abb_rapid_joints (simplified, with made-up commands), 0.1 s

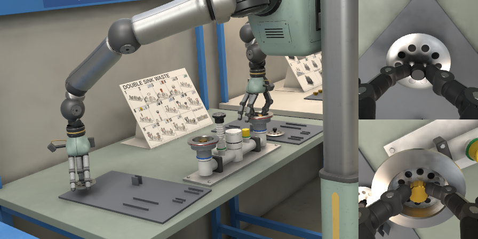R joints 84 47 -117 129 -67 -23 99, 332 -206 146, -1 0 -100, 35 94 0, 15, tips 0 -17 143, 23 78 145, 0 15 146, -23 78 145. L joints 77 35 -122 43 -53 19 -115, 607 449 63, 0 0 -100, 73 -69 0, 12, tips 0 16 144, 23 -88 141, 0 -14 145, -23 -78 145. Torso joints 942. Base. Camera -706 1397 641, 65 -72 -25, -75 -65 -9
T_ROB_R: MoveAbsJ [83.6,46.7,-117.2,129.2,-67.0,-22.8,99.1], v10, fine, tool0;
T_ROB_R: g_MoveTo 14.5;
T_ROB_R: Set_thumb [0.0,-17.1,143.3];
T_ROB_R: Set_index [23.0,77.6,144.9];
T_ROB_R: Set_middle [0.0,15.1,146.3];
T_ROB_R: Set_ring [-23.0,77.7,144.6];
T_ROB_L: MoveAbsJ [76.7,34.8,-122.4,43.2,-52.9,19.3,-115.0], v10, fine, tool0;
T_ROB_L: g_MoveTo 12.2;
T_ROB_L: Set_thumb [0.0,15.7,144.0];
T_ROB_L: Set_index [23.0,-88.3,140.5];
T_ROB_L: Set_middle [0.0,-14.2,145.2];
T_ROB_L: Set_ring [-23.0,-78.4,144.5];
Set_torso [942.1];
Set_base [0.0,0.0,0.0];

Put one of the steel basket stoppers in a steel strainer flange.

T_ROB_R: MoveAbsJ [83.6,47.0,-117.2,128.7,-66.6,-22.9,98.2], v30, fine, tool0;
T_ROB_R: g_MoveTo 0.7;
T_ROB_R: Set_thumb [0.0,-12.1,141.3];
T_ROB_R: Set_index [23.0,77.9,144.8];
T_ROB_R: Set_middle [0.0,4.1,141.8];
T_ROB_R: Set_ring [-23.0,77.8,144.5];
T_ROB_L: MoveAbsJ [78.1,36.2,-121.9,46.4,-53.8,17.8,-114.4], v150, fine, tool0;
T_ROB_L: g_MoveTo 0.0;
T_ROB_L: Set_thumb [0.0,3.2,138.7];
T_ROB_L: Set_index [23.0,-88.5,140.6];
T_ROB_L: Set_middle [0.0,5.2,136.5];
T_ROB_L: Set_ring [-23.0,-77.2,144.6];
Set_base [0.1,0.0,0.0];
